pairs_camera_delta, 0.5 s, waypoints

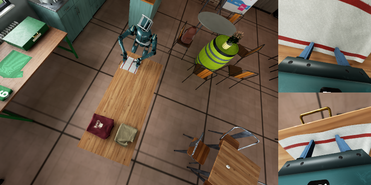R -281 -605 2253, -15 35 93, 35 -86 38, 69. L -36 -507 2258, -15 34 93, 35 -86 37, 69. Base. Camera 2724, 15 -34 -93

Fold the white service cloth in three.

R: position x=-1 y=+2 z=+5 rotation rx=+0.0 ry=-0.2 rz=-0.4 | L: position x=-1 y=+2 z=+5 | base forward=+0 left=+0 turn_left=+0.0
